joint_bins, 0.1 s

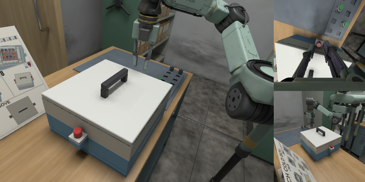R joints 70 113 -67 115 -59 99 125, 607 -36 981, 0 0 -100, -96 -29 0, 28. Torso joints 581. Base. Camera 382 494 1260, 31 -75 -58, -87 -47 13

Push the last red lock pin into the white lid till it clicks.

130 129 131 124 129 131 124 127 128 128 128 128
